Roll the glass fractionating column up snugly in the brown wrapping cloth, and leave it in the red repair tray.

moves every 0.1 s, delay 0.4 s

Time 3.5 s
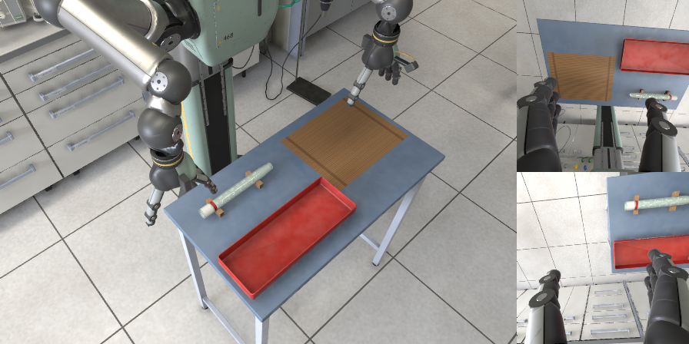C552 R461696380501600501576499565126t500425645i523574647m500574647r477574647e412613438 L575689462500600501424501435126t500576645i523426647m500426647r477426647e574607539

R499500500
R497499500
R493499501
R490498501499501499500
R486498501499502498500
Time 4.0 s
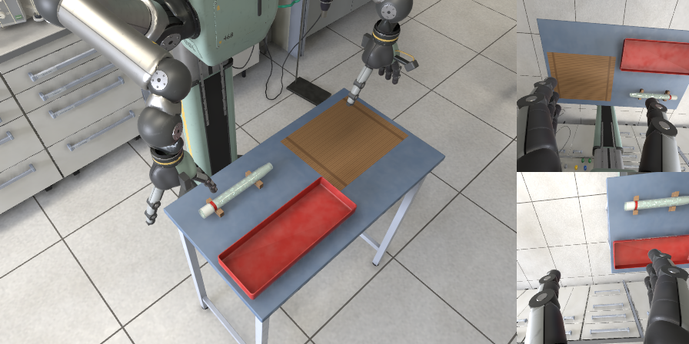C552 R461696381501600500576499565126t500425645i523574647m500574647r477574647e412613438 L575688462500600501424500435126t500576645i523426647m500426647r477426647e574607539

R483499500
R481500500499502499500e489501505
R479501500499502498500e486502506
R477502501500502497500e482505506
R474505503500502497500e480507505
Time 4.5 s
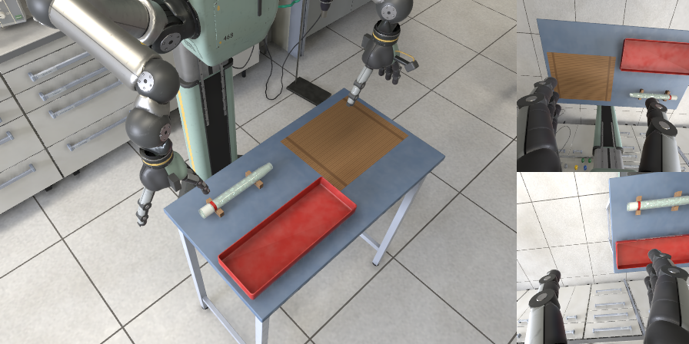C552 R455696380503600500577498564126t500425645i523574647m500574647r477574647e406614439 L575688462500600501424500435126t500576645i523426647m500426647r477426647e574607539

R473507503500502497500e479509506
R474509505500501497500e478512506
R476512507501501496500e478514506
R478515508501501496500e478516506
R480518509501500495500e478518505
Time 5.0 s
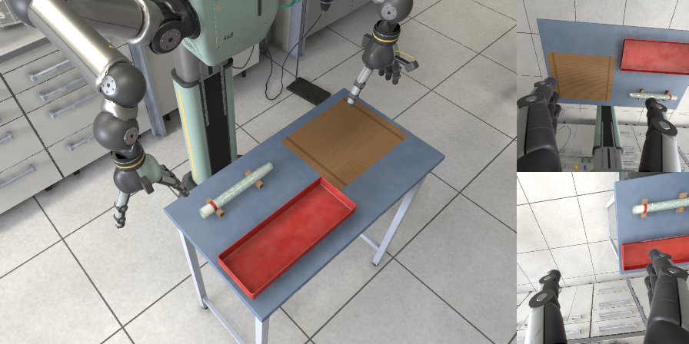C552 R444698380508600499579495561126t500425645i523574647m500574647r477574647e397616442 L575688462500600501424500435126t500576645i523426647m500426647r477426647e574607539

R483522511502499494500e477522504
R488525513502498494500e479525503
R493527515502497494500e481527502
R499528516503495494500e483529500
R505530517503494493500e486531497
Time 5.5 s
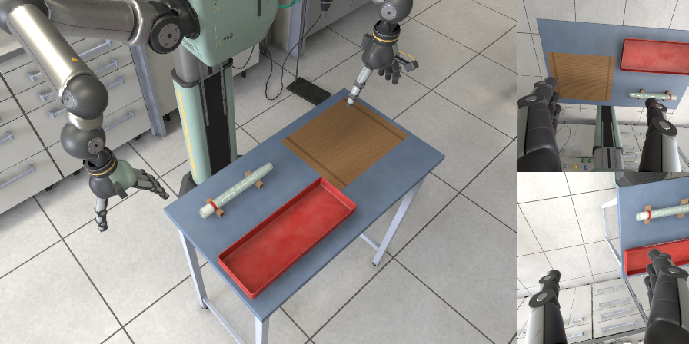C552 R431708384518598501578485561126t500425645i523574647m500574647r477574647e381627447 L575688462500600501424500435126t500576645i523426647m500426647r477426647e574607539

R512531518503493493500e488533496
R519530519502492492500e492535494
R525529521502490492500e495537492
R530527522502488492500e500535489
R534525522502487493500e504533486
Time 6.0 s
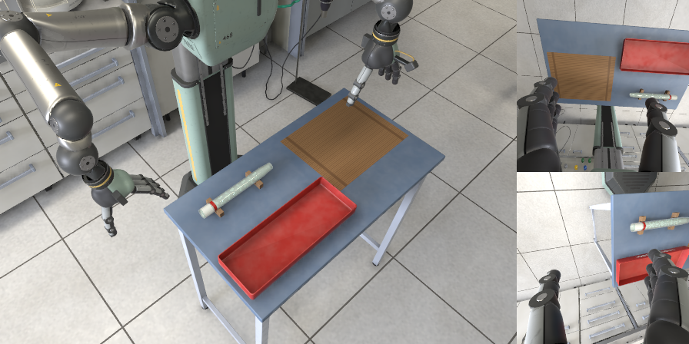C552 R431723391529595508570474566126t500425645i523574647m500574647r477574647e372639448 L575688462500600501424500435126t500576645i523426647m500426647r477426647e574607539

R538522522501486493500e508533484
R541518523499485493500e510530484
R543514524499484493500e515527482
R544511525498482494500
R542508524497482495500
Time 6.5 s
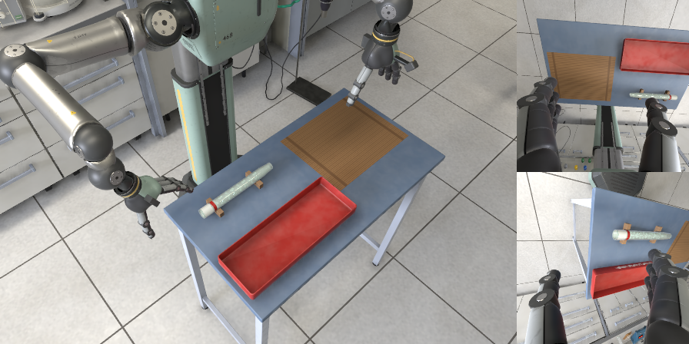C552 R449739402540590520548461579126t500425645i523574647m500574647r477574647e371661443 L575688462500600501424500435126t500576645i523426647m500426647r477426647e574607539

R541505525496482495500e522514480 Le499501496
R539503524496482495500e523508481
R538500524494480496500e527505479
R533499523494481498500e528502480
R529498521493482498500e527498481
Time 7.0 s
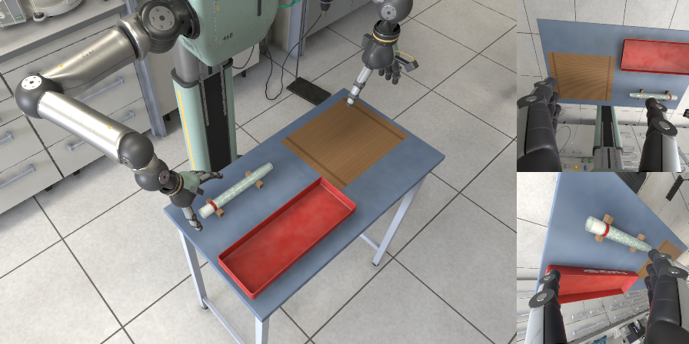C552 R472745415541587529516462591126t500425645i523574647m500574647r477574647e380672433 L575688462500600501424501435126t500576645i523426647m500426647r477426647e574607539

R525497519493482498500e526495484
R521496517492483499500e525490486
R517496515492484500500e525487487
R514495512492485501500e524486487
R511496510492486502500e524485489
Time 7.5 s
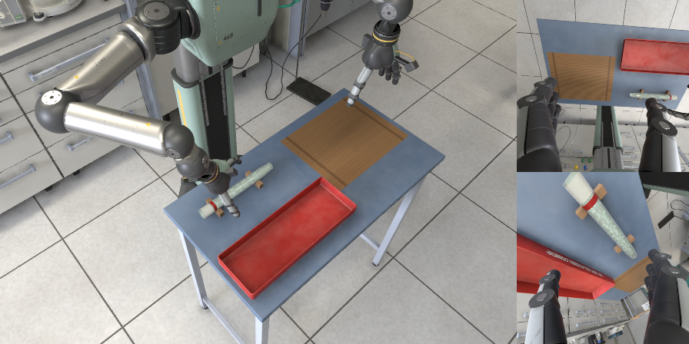C552 R489745426534588532481473594126t500425645i523574647m500574647r477574647e394672424 L575688462500600501424501435126t500576645i523426647m500426647r477426647e574607539

R508496508492487502500e523484492
R505496506492488502500e520483494
R503496504492489502500e516483495
R502496503492490502500e517482497
R501496502493491502500e516483498
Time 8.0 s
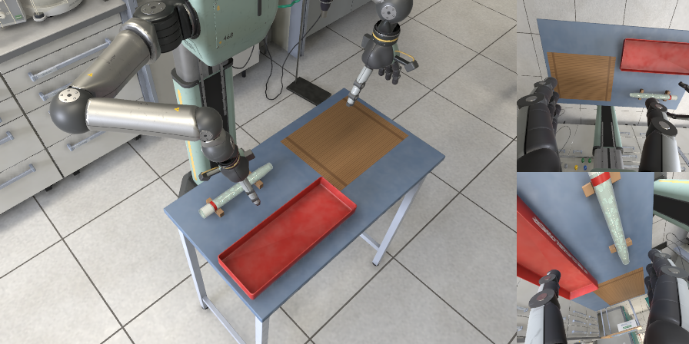C552 R496744431524594526455486588126t500425645i523574647m500574647r477574647e406664418 L575688462500600501424501435126t500576645i523426647m500426647r477426647e574607539

R500496501494492502500e512487498
R499496500494493502500e511487499
R499496499495495502500e511486500
R499497499496496502500e509489500
R499497500497496501500
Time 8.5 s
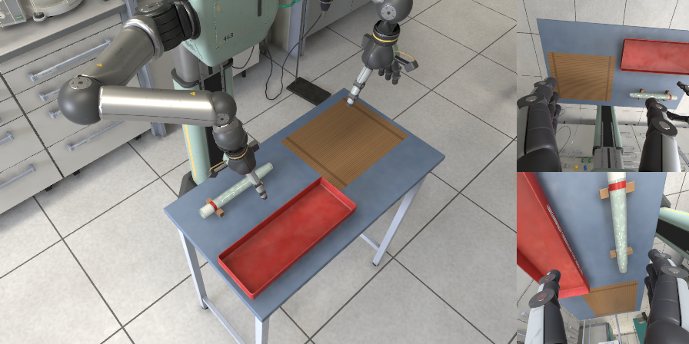C552 R497742432516597517440496580126t500425645i523574647m500574647r477574647e413655416 L575688462500600501424501435126t500576645i523426647m500426647r477426647e574607539

R499498500497497501500
hold
hold
hold
hold
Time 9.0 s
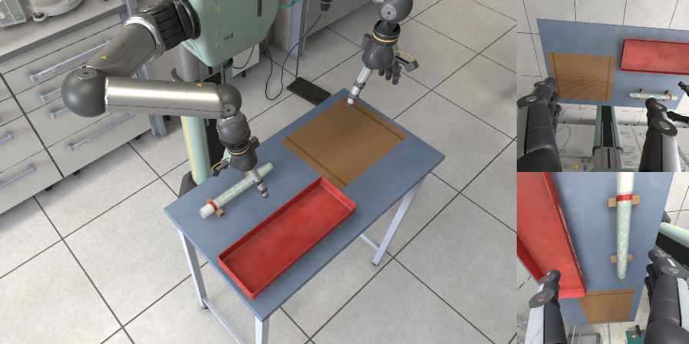C552 R496741430512599511434500575126t500425645i523574647m500574647r477574647e416651417 L575688462500600501424501435126t500576645i523426647m500426647r477426647e574607539

R500498502
R500498503
R500498503
hold
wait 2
Li500498499r500498499
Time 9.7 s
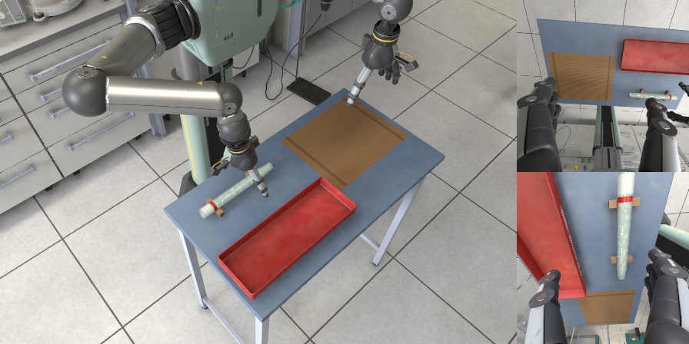C552 R496741431512599511434500575126t500425645i523574647m500574647r477574647e417651417 L575688462500600501424501435126t500576645i523426647m500426647r477426647e574607539

Li500490495r500490495
Li500486493r500486493
Li500480489r500480489
Li500485491r500485491
Li500487491r500487491
Li500491492r500491492
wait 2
